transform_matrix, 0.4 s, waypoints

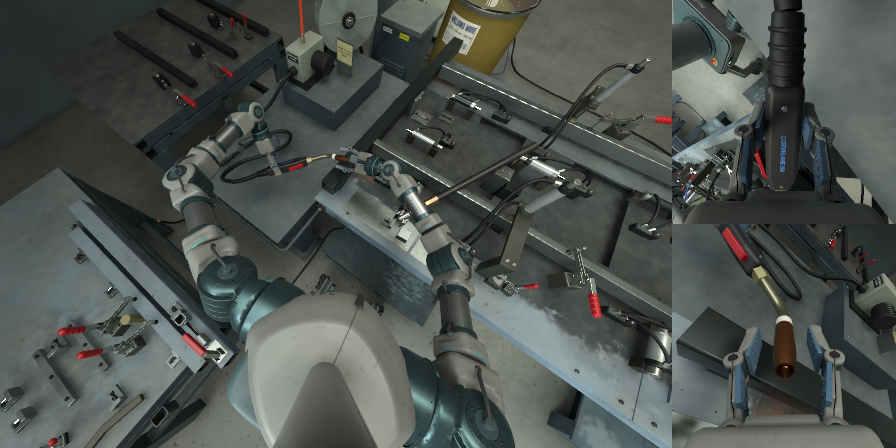R 586 262 264, 13 90 -41, 80 15 58, 50. L 468 486 201, -23 -39 -89, 74 52 -42, 36. Base. Camera 103 34 950, 33 17 -93, 47 -88 0
right matrix: -0.587 0.799 0.132 0.586 0.404 0.148 0.903 0.262 0.701 0.583 -0.410 0.264; gripper: 0.050
left matrix: -0.627 0.743 -0.232 0.468 0.761 0.521 -0.388 0.486 -0.167 -0.420 -0.892 0.201; gripper: 0.036
base: 0.000 0.000 0.000

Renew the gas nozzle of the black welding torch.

right matrix: -0.588 0.798 0.133 0.570 0.404 0.147 0.903 0.153 0.701 0.584 -0.409 0.328
left matrix: -0.715 0.678 -0.173 0.479 0.676 0.607 -0.418 0.483 -0.178 -0.415 -0.892 0.201; gripper: 0.000
